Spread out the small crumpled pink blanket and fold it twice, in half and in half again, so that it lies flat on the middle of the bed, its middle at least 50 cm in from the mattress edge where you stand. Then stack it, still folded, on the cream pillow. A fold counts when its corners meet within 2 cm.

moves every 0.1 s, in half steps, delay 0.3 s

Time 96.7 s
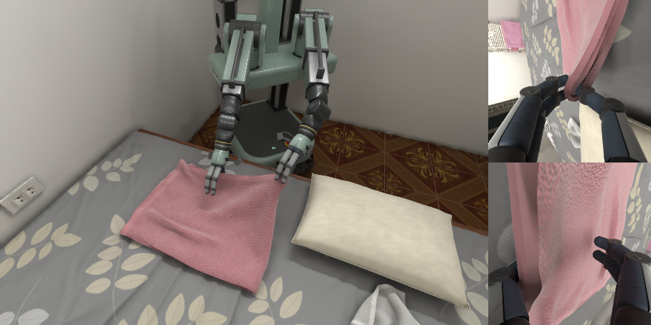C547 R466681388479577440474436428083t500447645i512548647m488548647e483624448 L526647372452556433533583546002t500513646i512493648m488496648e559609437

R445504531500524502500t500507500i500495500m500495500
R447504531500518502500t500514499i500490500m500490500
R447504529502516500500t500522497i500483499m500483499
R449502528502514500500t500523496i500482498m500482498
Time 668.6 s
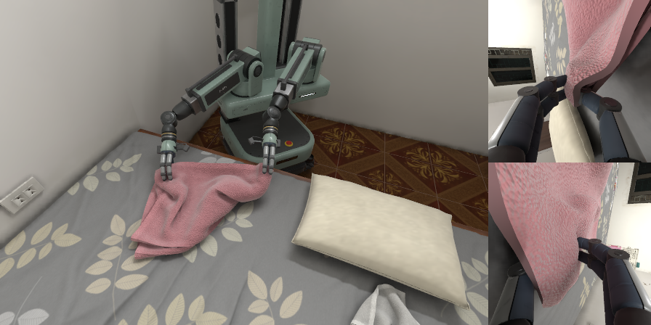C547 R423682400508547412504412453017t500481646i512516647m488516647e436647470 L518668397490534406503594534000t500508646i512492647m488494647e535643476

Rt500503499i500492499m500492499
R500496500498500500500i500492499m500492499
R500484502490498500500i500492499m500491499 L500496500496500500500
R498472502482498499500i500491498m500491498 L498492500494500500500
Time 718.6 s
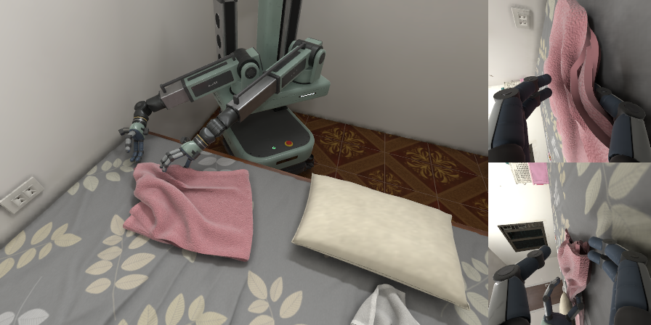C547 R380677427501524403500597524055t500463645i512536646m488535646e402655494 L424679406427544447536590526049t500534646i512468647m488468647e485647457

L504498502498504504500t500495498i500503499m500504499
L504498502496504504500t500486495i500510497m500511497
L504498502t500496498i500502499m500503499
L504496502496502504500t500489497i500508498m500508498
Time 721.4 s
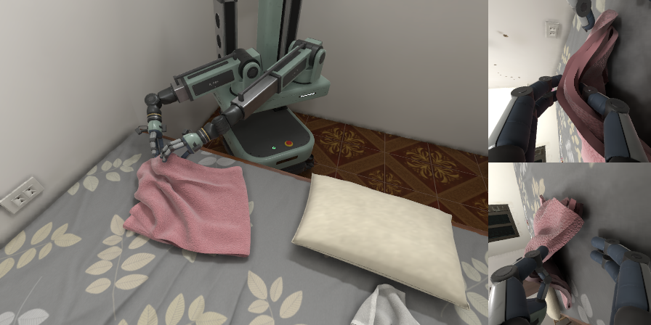C547 R405680428515550415491587549063t500459645i512539646m488539646e418644490 L423665407419527448523596515013t500516646i512485647m488486646e489644458

R509492482503510486500t500494500i500506500m500506500
R513488475505514480500t500494500i500507500m500507500
R513488473507516478500t500495500
R513488475507516478500t500495500i500506500m500506500
R513490475507516480500t500495500i500505500m500505500
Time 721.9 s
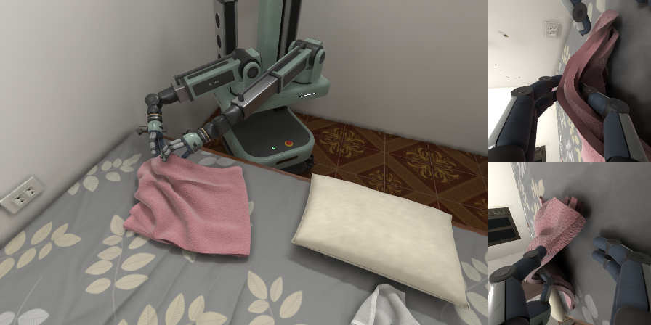C547 R406679427514550415497586551071t500455645i512543646m488543646e419644489 L423665407419527448523596515013t500516646i512485647m488486646e489644458

R511492475507516480500t500494500i500506500m500506500
R509492474505516480500
R506492468503514482500t500495500i500505500m500505500
R502494460501512486500
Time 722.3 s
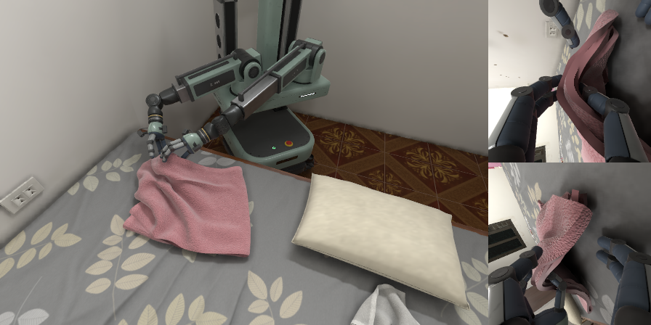C547 R408678422513552416514583554083t500450646i512549646m488549647e422642486 L423665407419527448523596515013t500516646i512485647m488486646e489644458

R500494454502510490500t500496500i500504500m500504500
R498496452502510492500t500496500i500504500m500504500
R498496454502508492500
R498496454502508492500t500496500i500504500m500504500
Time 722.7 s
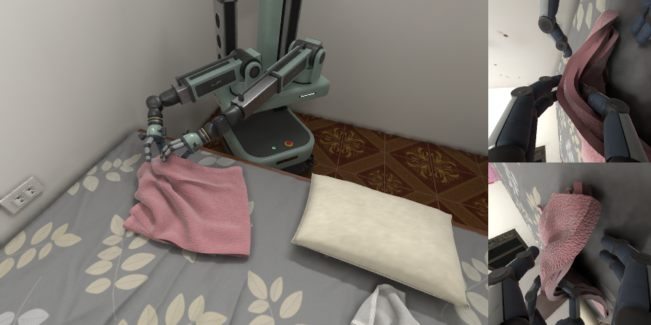C547 R409677416512553416526580554093t500444646i512554646m488554647e423641481 L423665407419527448523596515013t500516646i512485647m488486646e489644458

R498496454502508492500
R498496454500508494500
R496498466500506496500
R495498478t500502500i500499500m500499500
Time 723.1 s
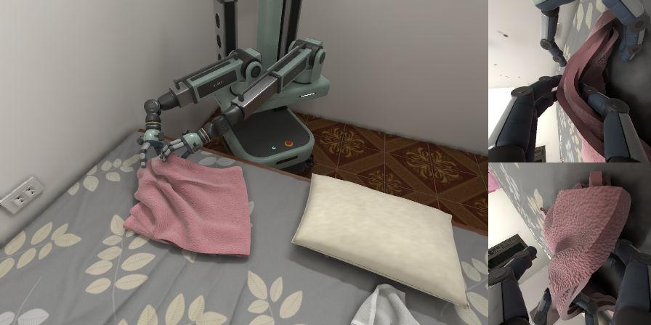C547 R408677408510553416533578553101t500440646i512558646m488558647e422640474 L423665407419527448523596515013t500516646i512485647m488486646e489644458

R492500492500498504500
R490500498498496510500t500504500i500496500m500496500
R488502503499494516500t500504500i500497500m500498500
R488502505499492518500i500495500m500496500
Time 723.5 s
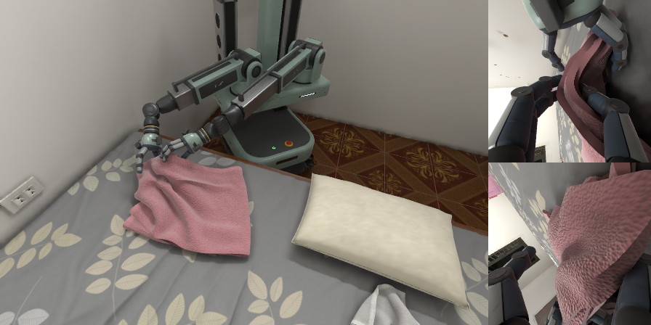C547 R407677403509553416537577552102t500440646i512559646m488559647e422640469 L423665407419527448523596515013t500516646i512485647m488486646e489644458

R488502505501492518500t500503500m500496500
R488502505501492516500t500500501m500498500
R486502505501492516500t500504501i500495501m500495501
R486504505499492516500t500503500i500495500m500495500
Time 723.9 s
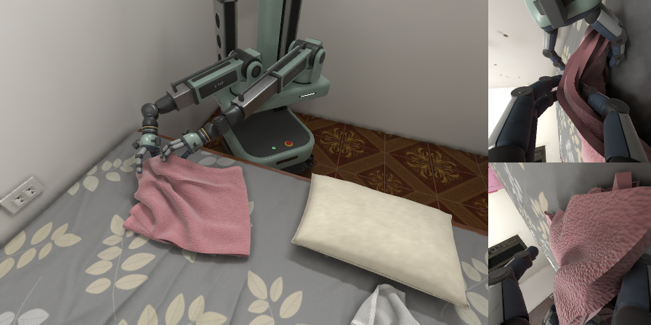C547 R405678403507553416528580553095t500444646i512555646m488556647e421641469 L423665407419527448523596515013t500516646i512485647m488486646e489644458

R486504505499490518500
R488504505499492516500t500502499
R492502502501494512500t500502500
Rt500499500i500498500m500498500
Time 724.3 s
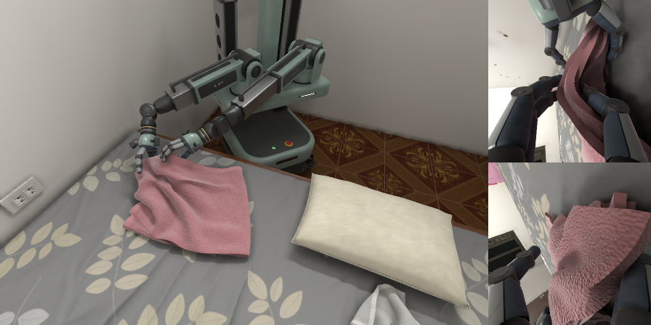C547 R402679404506554416516582554085t500447646i512550647m488550647e418641469 L423665407419527448523596515013t500516646i512485647m488486646e489644458

Rt500504500i500494500m500495500
Rt500501500i500498500m500498500
Ri500501500m500501500
hold
